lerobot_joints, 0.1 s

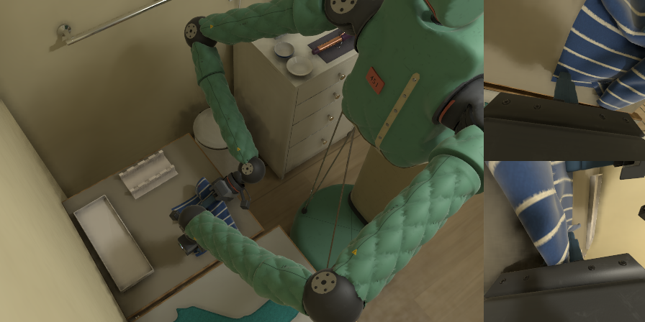R joints 47 50 -95 123 -18 -79 0, 637 -182 825, 87 -7 -50, 50 14 85, 15. L joints 87 14 -121 92 84 -58 -3, 712 -74 813, 0 0 -100, -100 -9 0, 0. Torso joints 795. Base. Camera 908 455 2224, -29 -44 -85, -84 55 0
{"right_j1.pos": 46.8, "right_j2.pos": 49.6, "right_j3.pos": -94.8, "right_j4.pos": 122.7, "right_j5.pos": -17.6, "right_j6.pos": -79.0, "right_j7.pos": -0.1, "right_grip.pos": 14, "left_j1.pos": 86.7, "left_j2.pos": 13.8, "left_j3.pos": -121.4, "left_j4.pos": 92.4, "left_j5.pos": 84.4, "left_j6.pos": -57.7, "left_j7.pos": -3.4, "left_grip.pos": 0, "t1.pos": 795.0, "forward.pos": 0.0, "left.pos": 0.0, "turn_left.pos": 0.0}

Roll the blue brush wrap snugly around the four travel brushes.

{"right_j1.pos": 46.8, "right_j2.pos": 49.6, "right_j3.pos": -94.8, "right_j4.pos": 122.8, "right_j5.pos": -17.5, "right_j6.pos": -79.0, "right_j7.pos": -0.1, "right_grip.pos": 12, "left_j1.pos": 86.6, "left_j2.pos": 14.6, "left_j3.pos": -121.5, "left_j4.pos": 92.6, "left_j5.pos": 84.1, "left_j6.pos": -57.7, "left_j7.pos": -2.4, "left_grip.pos": 0, "t1.pos": 794.9, "forward.pos": 0.0, "left.pos": 0.1, "turn_left.pos": 0.0}
